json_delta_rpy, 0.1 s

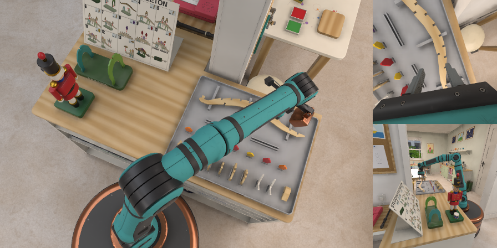R 663 -324 122, 3 15 -99, 98 -18 1, 52. Base. Camera 135 -189 1146, 32 13 -94, 39 -92 1

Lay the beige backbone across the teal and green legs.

{"arm": {"position": {"x": 1.9, "y": -8.6, "z": -8.5}, "rotation": {"roll": 0.8, "pitch": 0.0, "yaw": -1.3}}}
